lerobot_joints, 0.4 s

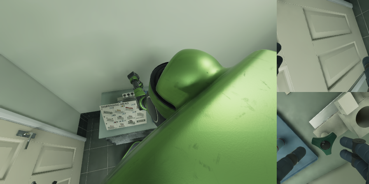R joints 35 25 60 -33 -108 -57, 449 -548 143, 0 0 -100, 95 31 0, 55, tips 0 -37 145, 12 35 147, -12 35 146. L joints 36 -13 114 2 -96 -20, 427 422 208, 68 18 -71, -68 -18 -71, 126, tips 0 75 145, 12 -74 147, -12 -74 147. Torso joints 838. Base. Head -52 55. Camera 78 -58 1014, 35 -45 -82, -79 -61 0
{"right_j1.pos": 35.0, "right_j2.pos": 25.0, "right_j3.pos": 59.6, "right_j4.pos": -32.8, "right_j5.pos": -108.1, "right_j6.pos": -57.0, "right_grip.pos": 43, "right_thumb_x.pos": 0.0, "right_thumb_y.pos": -36.6, "right_thumb_z.pos": 145.2, "right_index_x.pos": 11.5, "right_index_y.pos": 35.4, "right_index_z.pos": 146.6, "right_middle_x.pos": -11.5, "right_middle_y.pos": 35.2, "right_middle_z.pos": 146.5, "left_j1.pos": 35.8, "left_j2.pos": -12.8, "left_j3.pos": 114.1, "left_j4.pos": 1.9, "left_j5.pos": -96.4, "left_j6.pos": -20.4, "left_grip.pos": 100, "left_thumb_x.pos": 0.0, "left_thumb_y.pos": 75.2, "left_thumb_z.pos": 145.4, "left_index_x.pos": 11.5, "left_index_y.pos": -74.1, "left_index_z.pos": 146.5, "left_middle_x.pos": -11.5, "left_middle_y.pos": -74.1, "left_middle_z.pos": 146.5, "t1.pos": 838.5, "forward.pos": 0.0, "left.pos": 0.0, "turn_left.pos": 0.0, "pan.pos": -52.1, "tilt.pos": 54.9}

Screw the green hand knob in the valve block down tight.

{"right_j1.pos": 33.7, "right_j2.pos": 21.0, "right_j3.pos": 65.6, "right_j4.pos": -38.7, "right_j5.pos": -98.9, "right_j6.pos": -73.5, "right_grip.pos": 44, "right_thumb_x.pos": 0.0, "right_thumb_y.pos": -36.6, "right_thumb_z.pos": 145.2, "right_index_x.pos": 11.5, "right_index_y.pos": 35.8, "right_index_z.pos": 146.6, "right_middle_x.pos": -11.5, "right_middle_y.pos": 35.0, "right_middle_z.pos": 146.5, "left_j1.pos": 35.8, "left_j2.pos": -12.8, "left_j3.pos": 114.1, "left_j4.pos": 1.9, "left_j5.pos": -96.4, "left_j6.pos": -20.5, "left_grip.pos": 100, "left_thumb_x.pos": 0.0, "left_thumb_y.pos": 75.2, "left_thumb_z.pos": 145.4, "left_index_x.pos": 11.5, "left_index_y.pos": -74.1, "left_index_z.pos": 146.5, "left_middle_x.pos": -11.5, "left_middle_y.pos": -74.1, "left_middle_z.pos": 146.5, "t1.pos": 838.5, "forward.pos": 0.0, "left.pos": 0.0, "turn_left.pos": 0.0, "pan.pos": -52.0, "tilt.pos": 55.0}
